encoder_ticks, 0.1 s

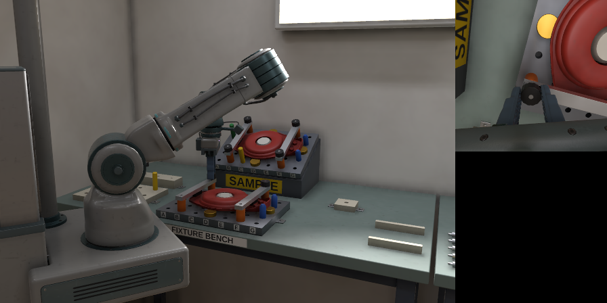R joints 10 61 79 110 -66 71 -57, 420 315 84, 0 1 -100, -52 -86 -1, 27. Torso joints 499. Base. Camera -140 -925 455, 44 87 -22, 90 -45 0
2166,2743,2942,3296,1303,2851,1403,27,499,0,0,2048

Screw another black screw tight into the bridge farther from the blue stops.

2149,2697,2895,3292,1349,2807,1710,0,500,0,0,2048
